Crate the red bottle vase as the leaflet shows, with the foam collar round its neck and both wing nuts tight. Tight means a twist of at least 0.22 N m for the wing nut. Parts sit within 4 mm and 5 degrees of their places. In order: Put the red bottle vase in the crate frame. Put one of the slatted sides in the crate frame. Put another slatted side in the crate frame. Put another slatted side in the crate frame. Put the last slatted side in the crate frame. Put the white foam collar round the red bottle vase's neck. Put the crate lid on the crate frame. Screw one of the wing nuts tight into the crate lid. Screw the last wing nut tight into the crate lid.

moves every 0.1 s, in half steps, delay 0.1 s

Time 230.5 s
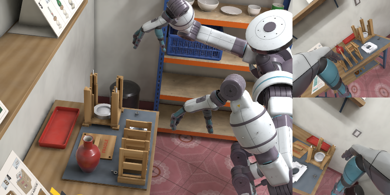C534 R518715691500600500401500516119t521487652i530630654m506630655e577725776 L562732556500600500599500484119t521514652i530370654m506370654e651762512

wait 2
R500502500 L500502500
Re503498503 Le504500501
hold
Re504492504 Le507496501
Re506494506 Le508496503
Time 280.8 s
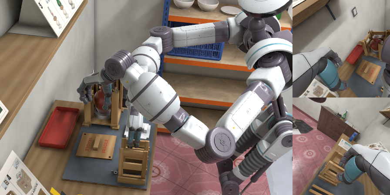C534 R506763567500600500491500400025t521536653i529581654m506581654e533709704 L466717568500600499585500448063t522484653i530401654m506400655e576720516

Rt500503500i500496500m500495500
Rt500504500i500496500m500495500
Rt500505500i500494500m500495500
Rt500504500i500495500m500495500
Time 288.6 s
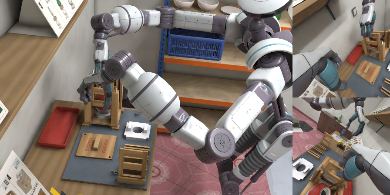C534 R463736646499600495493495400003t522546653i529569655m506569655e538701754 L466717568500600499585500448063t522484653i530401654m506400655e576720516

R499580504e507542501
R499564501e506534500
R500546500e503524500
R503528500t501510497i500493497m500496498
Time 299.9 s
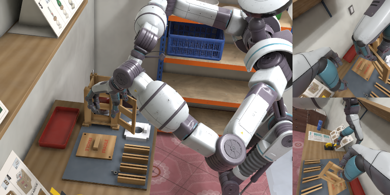C534 R494727599499600500430499429003t521545653i530568654m506569654e534669732 L474726567500600500585500448063t522484653i530401654m506400655e585723510

R491486542500518500500e510476530
R494484540500516500500
R494492525
R499496507
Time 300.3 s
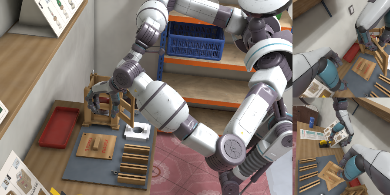C534 R493724608499600500421499438003t522545653i530568655m506569655e536666738 L474726567500600500585500448063t522484653i530401654m506400655e585723510

R500500500501502501500
hold
hold
R496494518500506500500
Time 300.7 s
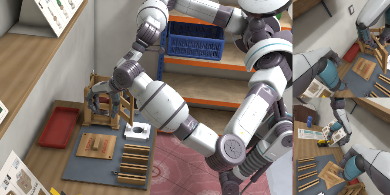C534 R493723609499600500420499440003t522545653i530568655m506569655e536665739 L474726567500600500585500448063t522484653i530401654m506400655e585723510

R493488535500514500500
R490486544500518500500
R490486544500516500500
R493488541500516500500e511484528
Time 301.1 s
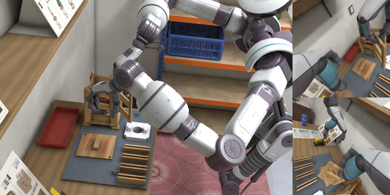C534 R491721615499600500415499447003t522545653i530568655m506569655e537664743 L474726567500600500585500448063t522484653i530401654m506400655e585723510

R494488540500518500500
R493488538500518500500
R490486541500516500500
R489484542501516499500
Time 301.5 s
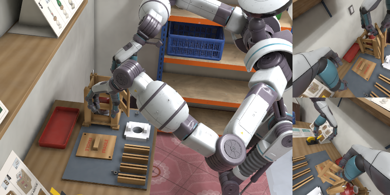C534 R490719623498600499409498458003t522545653i530568655m506569655e540661749 L474726567500600500585500448063t522484653i530401654m506400655e585723510

R490484544501516499500e511486523
R491486542500518500500e513482521
R491486542501518501500m501495497
R491484542501516501500
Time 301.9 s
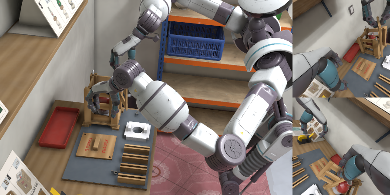C534 R488716633499600499405499470003t522545653i530568655m505569655e542659754 L474726567500600500585500448063t522484653i530401654m506400655e585723510

R493486541500516500500
R490488541500518500500
R487488544501518499500e511486517
R489486542501516499500e513484518
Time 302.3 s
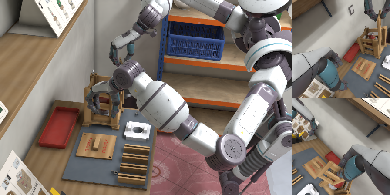C534 R486713642498600499402498482003t522545653i530568655m506569654e545657759 L474726567500600500585500448063t522484653i530401654m506400655e586723510

R490482541500516500500
R491482542501518501500
R491486542501516501500
R490488541500516500500
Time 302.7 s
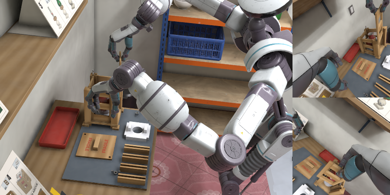C534 R484709651498600500400498495003t522545653i530568655m506569654e548655764 L474726567500600500585500448063t522484653i530401654m506400655e585723510

R490488541500516500500e513490518
R493488535501514499500e513486516
R496490527501512499500
R499496516
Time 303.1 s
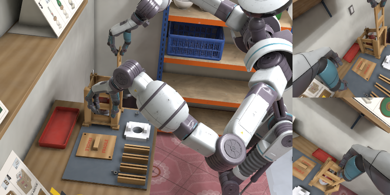C534 R482707660498600500400498506003t522545653i530568655m506569654e550653768 L474726567500600500585500448063t522484653i530401654m506400655e585723510

R499496504501502501500
R500500500
hold
hold
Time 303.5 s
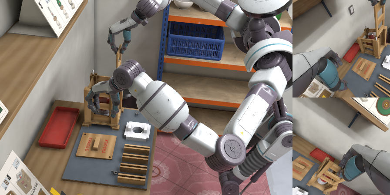C534 R482706662498600500400498509003t522545653i530568655m506569654e551653768 L474726567500600500585500448063t522484653i530401654m506400655e585723510

R499500499503500500500
R497500497506500500500
R497498494507500501500
hold
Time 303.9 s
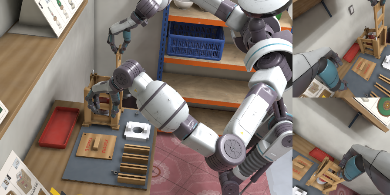C534 R481706662498600503400498509003t522545653i530568655m506569654e550652767 L474726567500600500585500448063t522484653i530401654m506400655e585723510

hold
hold
hold
hold
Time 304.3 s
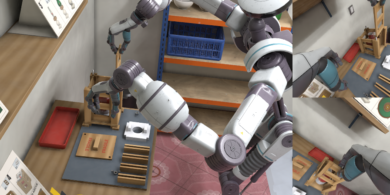C534 R481706661498600504400497509003t522545653i530568655m506569654e550652766 L474726567500600500585500448063t522484653i530401654m506400655e585723510

R501504499501502501500
R501506499503502503500
R500508497
R499508499
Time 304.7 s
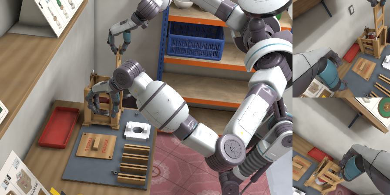C534 R481707661496600505401496510003t522545653i530568655m506569654e550652765 L474726567500600500585500448063t522484653i530401654m506400655e585723510

R500512500
R501514501
R501518501
R500518500
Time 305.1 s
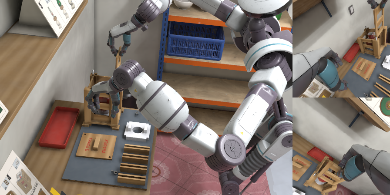C534 R481710661496600505401496510003t522545653i530568655m506569654e549653765 L474726567500600500585500448063t522484653i530401654m506400655e585723510

R500512500
hold
hold
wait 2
R500520500e499502499
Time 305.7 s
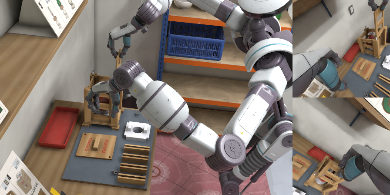C534 R481712661496600505401496510003t522545653i530568655m506569654e549654765 L474726567500600500585500448063t522484653i530401654m506400655e585723510

R500544500
R500568497
R497586494e486540497
R494596497e486544497
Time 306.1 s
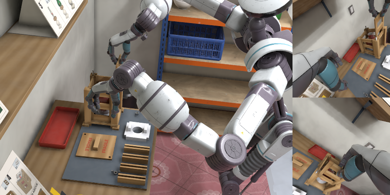C534 R481723661496600506401496510003t522545653i530568655m506569654e548658765 L474726567500600500585500448063t522484653i530401654m506400655e586723510

R496594501e487548499
R499592504e489550500
R501592504e492544503
R501586504
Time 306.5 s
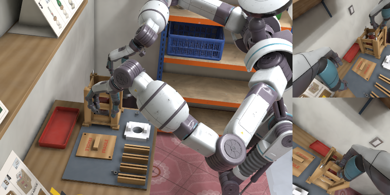C534 R481743661497600506401496510003t522545653i530568654m506569654e545667764 L474726567500600500585500448063t522484653i530401654m506400655e585723510

R500562500
R501546501
R501528501t501510497i500494498m500497499
R501512501t500503499i500498499m500499499
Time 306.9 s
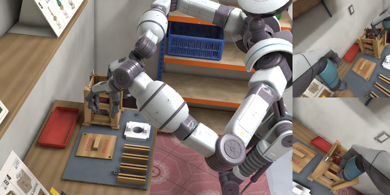C534 R481756662496600506401496510003t522545653i530568654m506569654e543676764 L474726567500600500585500448063t522484653i530401654m506400655e585723510

R501506499t500499500i500501500m500501500
hold
Rt500499500i500501500m500501500
Ri500501500m500501500
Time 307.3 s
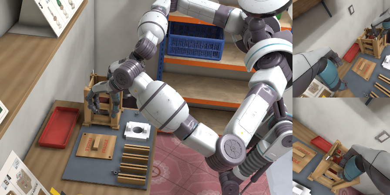C534 R481757661496600505401496510006t521543653i530570655m506570654e543677764 L474726567500600500585500448063t522484653i530401654m506400655e585723510

Rt501497500i500503500m500503500
Rt501494500i500507500m500506500
Rt500495500
Rt499498500 Li500498501m500502499
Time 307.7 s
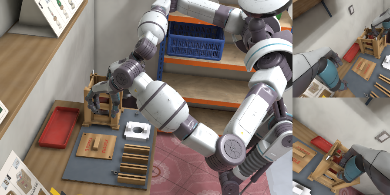C534 R481757661496600505401496510015t522539653i530575655m506575654e543677764 L474726567500600500585500448063t522484653i530401654m506400655e585723510

Rm500502500 Lt500507502i498491502m500514494
Lt500517501i496483501m501535475
Rm499502501 Lt500523500i493475498m502541452
Lt500519499i494483498m503528449
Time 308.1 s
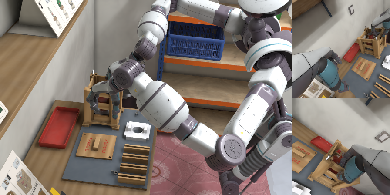C534 R481757661496600505401496510018t521538653i530577655m506577654e543677764 L474726567500600500585500448067t522495655i527387656m506427638e585723510

Lt500514497i496488497m502511470
hold
Lm500500495
Rm501500500 Lt500502500
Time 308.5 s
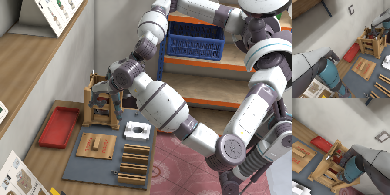C534 R481757661496600505401496510019t521538653i530577655m505578655e543677764 L474726567500600500585500448084t521513652i522371653m509446598e585723510

hold
hold
R500476500e503480500 L507516516500508500500t500490502i500503501
R500450500e506468503 L515534535500518500500t500487502i500506502
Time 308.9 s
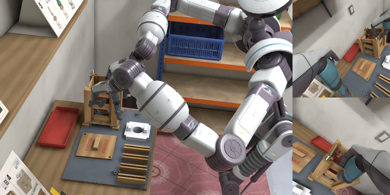C534 R481756661496600505401496510019t521538653i530577655m506578655e543677764 L474726568500600500585500447085t521514652i522370653m508446593e585723510

R501422501500502500500e510458507 L520548554500526500500t500485501i500509502
R510416507499504499500e514458514 L524554567500532500500t500489500i500511501
R530426530497504497500e527460538 L524558572501534501500t500491500i500511500
R554452557497506497500e538474561 L525564574501534499500t500491500i500510500
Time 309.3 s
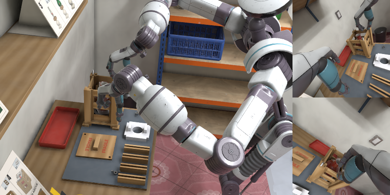C534 R483740662496600504401496512019t521538653i530577655m506578655e545668766 L479736580500600500572500431061t522496654i522383655m508446593e586728512

R566474572497506497500e546486575 L528564576501536499500t500490500i500510500
R572488575497504497500e552492581 L529564578500536500500t500489500i500510500
R573498577497504497500 L531570576500536500500t500491500i500510500
R572498575499506496500 L529568578501536499500t500498500i500510500
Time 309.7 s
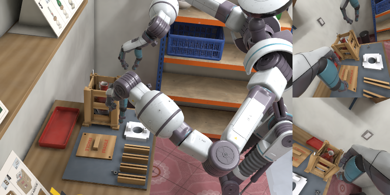C534 R497735677498600502401497515019t521538653i530577655m506578655e555665781 L485751596499600500551500414043t521484654i522396655m508446593e584736516

R575500575499506496500 L528564579501534499500t500499500i500504500
R573502574e566502572 L527564578500534500500t500502500
R561502561500502497500 L528562579500536500500t500495499i500505499m500500498
R544500544500504497500 L527560578501536499500t500500499i500502500m500500499
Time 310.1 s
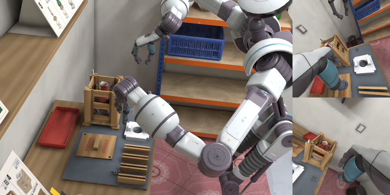C534 R513734693499600500402498519019t521538653i530577655m506578655e568666797 L491765613499600500527500404039t522483654i522402655m508446593e581744523

R523506523500502497500 L528566576500534497500t500499500i500502500
R504502507 L527564572500534500500i500499500m500500501
L524564567500532500500t500499500
L520562557500528500500
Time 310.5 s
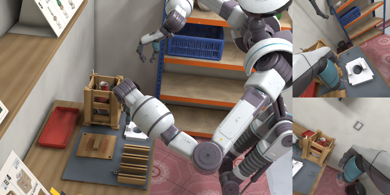C534 R517735697499600500402499520019t521538653i530577655m506578655e575667803 L497779629500600500501500400036t522481653i522404655m508446593e577752533

L513552535500518500500
L506540514
L501522501
L501508499
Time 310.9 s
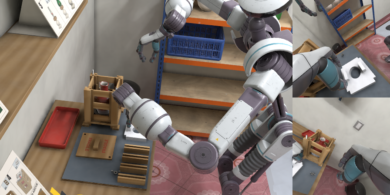C534 R517735697500600500402500520019t521538653i530577655m506578655e574667803 L500789636500600500490500401035t522480653i522404654m508446593e575757539

hold
hold
hold
hold
L501518501
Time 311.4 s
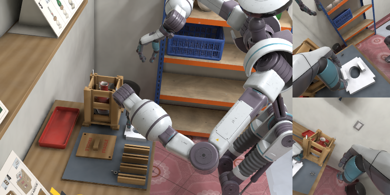C534 R517735697500600500402500520019t521538653i530577655m506578655e574667803 L500789636500600500490500400035t522480653i522404654m508446593e576757539

L504536501500502500500t500499500i500501500
L503540503t500497500i500502500m500500499
R500500500 L500530500t500493500i500506500m500500497
L500518500t499500500i499500500m500500501
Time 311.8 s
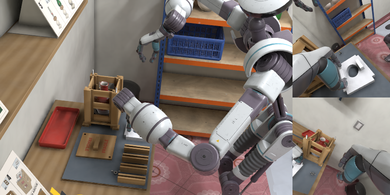C534 R517735697500600500402500520019t521538653i530577655m506578655e574667803 L500796636500600500489500401033t522479653i522405655m508446592e577759540

Lt500501500i500499500m500500501
L500500500i500498500
Lt500499500i500502500
Lt500495500i500505500
hold
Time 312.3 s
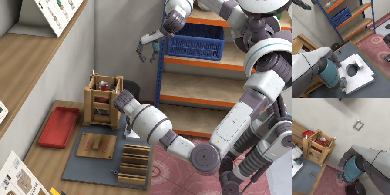C534 R517735697500600500402500520019t521538653i530577655m506578655e574667803 L500797636500600500489500401032t522478653i522406655m508446593e578760540

Lt500496500i501505500
Lt500497500i501505500
Lt500497500
Lt500497500i500504500
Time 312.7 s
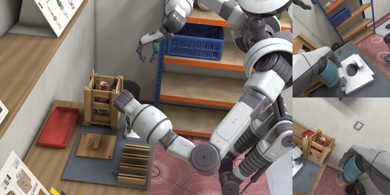C534 R517735697500600500402500520019t521538653i530577655m506578655e574667803 L500797636500600500489500401024t522473653i523412655m508446593e578760540

Lt500501500i499500500
Lt500495499i500505499m500500499
Lt500489498i501511498m500500496
Lt501484496i502516496
Lt501485497m500500496
Lt501484497i502516497m500500496
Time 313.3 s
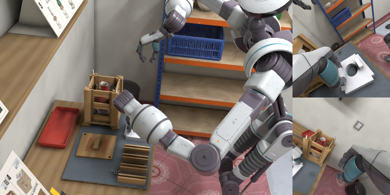C534 R517735697500600500402500520019t521538653i530577655m506578655e574667803 L500797636500600500489500401020t521471653i523415654m509446590e578760540

Lm500500496
L500498500m500500496
L500490500i502515496m500500496
L500480500
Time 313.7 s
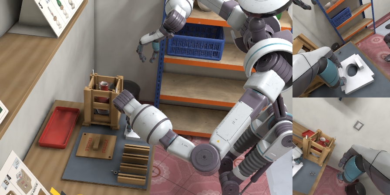C534 R517735697500600500402500520019t521538653i530577655m506578655e574667803 L500797636500600500489500401019t521470653i523416655m509446585e578760540

L500466500m500500496
L500456500
L500446500
L499442501m500499498
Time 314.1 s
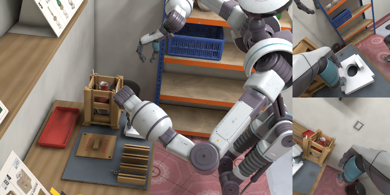C534 R517735697500600500402500520019t521538653i530577655m506578655e574667803 L500791636500600500489500401019t521470653i523416655m509446580e576758539

L499454501
L499470501
L499486501
hold
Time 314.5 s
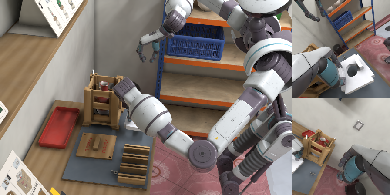C534 R517735697500600500402500520019t521538653i530577655m506578655e574667803 L500781636500600500489500401020t521470653i523416655m509445578e574755539

hold
hold
L500480500500490500500e499488490
L501458499500480500500
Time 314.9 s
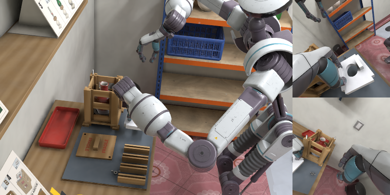C534 R517735697500600500402500520019t521538653i530577655m506578655e574667803 L500780636500600500489500401020t521470653i523416655m509445578e573755539

L501440499500472500500
L503432500501468499500
L501428501501464499500
L501430501500462500500
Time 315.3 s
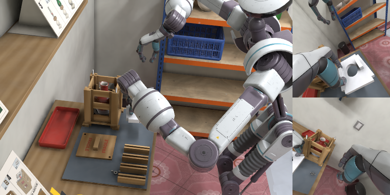C534 R517735697500600500402500520019t521538653i530577655m506578655e574667803 L500769636500600500509500400020t521470653i523416655m509445578e573751536

L500428503500462500500
L500424500500464500500
L501424499501464499500
L503424500501464499500
